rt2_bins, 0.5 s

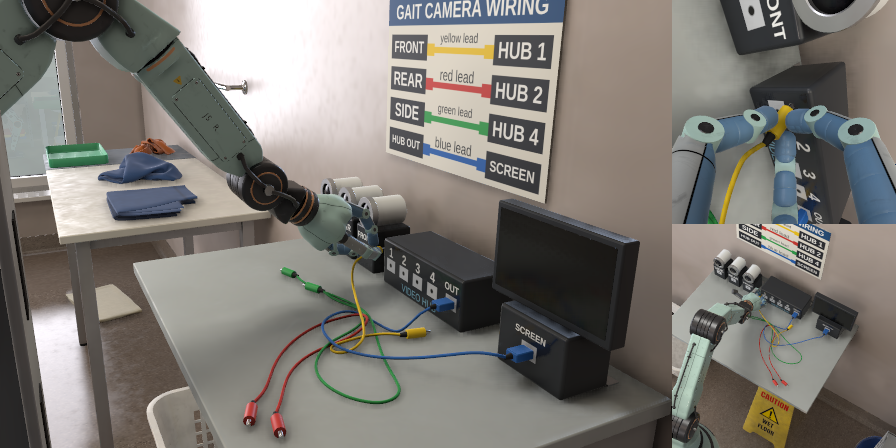R 699 77 78, 83 6 -56, 44 -69 57, 10, tips 0 -14 146, 9 5 144, -12 8 146. Base. Camera 166 -791 427, 45 84 -29, 88 -47 0

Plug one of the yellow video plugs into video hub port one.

0 131 140 147 86 103 98 255 128 128 128 128 128 128 128 128 128 128 128 128
